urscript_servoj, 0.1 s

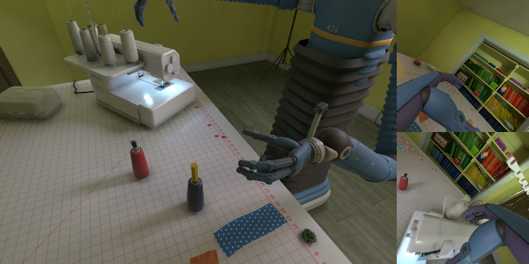R joints 92 41 -72 97 -116 87 -128, 810 -188 383, 0 0 -100, 100 0 0, 116, tips 15 -27 139, 23 111 142, 6 111 142, -11 112 137. L joints 12 25 8 112 18 -29 93, 785 429 241, 82 -57 3, -56 -82 -13, 116, tips 15 27 139, 24 -111 143, 6 -111 142, -9 -31 71. Torso joints 477. Camera 1022 726 581, -29 -72 -63, -93 38 0
servoj([1.6074, 0.7136, -1.2619, 1.6871, -2.0317, 1.5137, -2.2270]) # right
rq_move(0) # right
set_thumb([0.015, -0.027, 0.139]) # right
set_index([0.023, 0.111, 0.142]) # right
set_middle([0.006, 0.111, 0.142]) # right
set_ring([-0.011, 0.112, 0.137]) # right
servoj([0.2023, 0.4394, 0.1401, 1.9541, 0.3124, -0.5085, 1.6279]) # left
rq_move(0) # left
set_thumb([0.015, 0.027, 0.139]) # left
set_index([0.024, -0.111, 0.143]) # left
set_middle([0.006, -0.111, 0.142]) # left
set_ring([-0.009, -0.031, 0.071]) # left
set_torso([0.477])

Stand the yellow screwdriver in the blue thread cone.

servoj([0.2033, 0.4573, 0.1535, 1.9759, 0.3307, -0.5328, 1.6324]) # left
set_ring([-0.009, -0.031, 0.070]) # left
